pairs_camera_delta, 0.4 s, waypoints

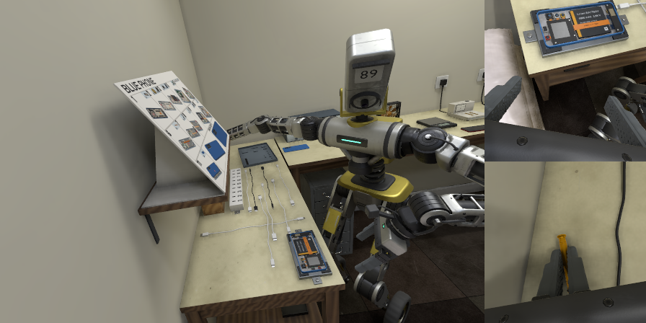R -159 -31 1597, -16 54 83, 94 -18 30, 8. L 331 249 651, -42 68 60, 42 -44 79, 108. Base. Camera 612, -17 -90 -41

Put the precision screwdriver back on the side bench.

R: position x=+0 y=+0 z=+0 rotation rx=-0.1 ry=+0.0 rz=+0.0 grip=+15 | L: position x=+0 y=+0 z=+0 | base forward=+0 left=+0 turn_left=+0.0
